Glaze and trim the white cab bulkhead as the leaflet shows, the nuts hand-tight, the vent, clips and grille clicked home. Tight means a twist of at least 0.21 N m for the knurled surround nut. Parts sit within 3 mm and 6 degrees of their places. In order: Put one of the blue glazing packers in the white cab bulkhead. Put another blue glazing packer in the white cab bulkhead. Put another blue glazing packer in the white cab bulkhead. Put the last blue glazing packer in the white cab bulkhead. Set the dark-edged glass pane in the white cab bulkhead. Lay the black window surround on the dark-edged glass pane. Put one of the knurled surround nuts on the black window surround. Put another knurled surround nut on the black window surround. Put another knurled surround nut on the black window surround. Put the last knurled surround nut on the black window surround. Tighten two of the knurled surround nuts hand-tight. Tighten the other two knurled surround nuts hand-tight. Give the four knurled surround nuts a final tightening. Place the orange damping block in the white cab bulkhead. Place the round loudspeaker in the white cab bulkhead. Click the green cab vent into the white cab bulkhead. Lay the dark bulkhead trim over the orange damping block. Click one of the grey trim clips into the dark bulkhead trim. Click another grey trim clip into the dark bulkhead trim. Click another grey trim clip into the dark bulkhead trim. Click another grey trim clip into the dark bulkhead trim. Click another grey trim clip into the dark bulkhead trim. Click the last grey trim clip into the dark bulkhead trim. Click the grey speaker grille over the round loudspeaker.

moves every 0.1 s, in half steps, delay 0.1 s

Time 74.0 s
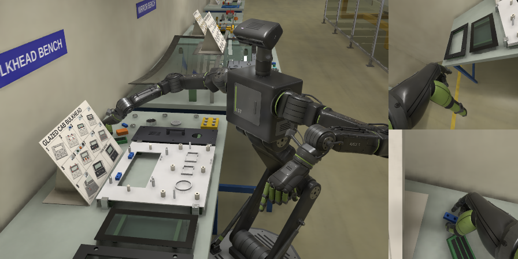C526 R380707652487596476411500546019t515523624i515571625m506544574r490540566l479539560e471646697 L555662462500600499591501541071t515513623i516396624m506457574r490460566l479461560e646632499

Rt500504500i500495500
Rt500504500i500495500
Ri500495500
Rt499504500i500495500
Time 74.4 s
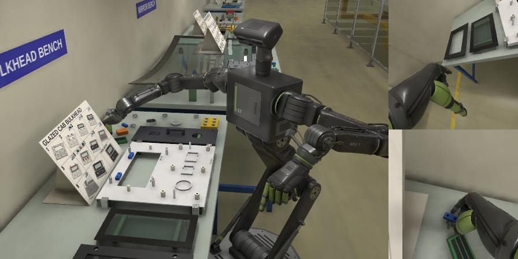C526 R380707652487596476411500546010t516529624i515564626m506544574r490540566l479539560e471646697 L555662462500600499591501541071t515513623i516396624m506457574r490460566l479461560e646632499

Rt499504500i500495500
Ri501495500
Rt501500500i500498500
Rt501506498i501493497m500500499r500500499l500500499
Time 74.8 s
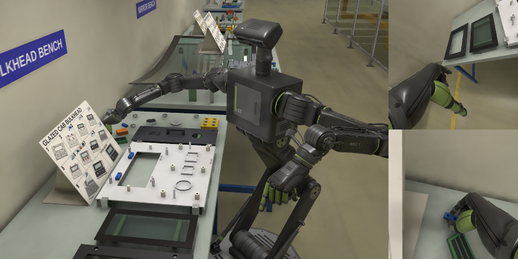C526 R380707652487596476411500546005t515531625i516560626m506544574r490540566l479539560e471646697 L555662462500600499591501541071t515513623i516396624m506457574r490460566l479461560e646632499

Rt501513496i502487495m500500497r500500497l500500497
Rt501518494i503484493l501500497
Rm500500497r500500497
Ri503485494m500500497r500500497l501501497
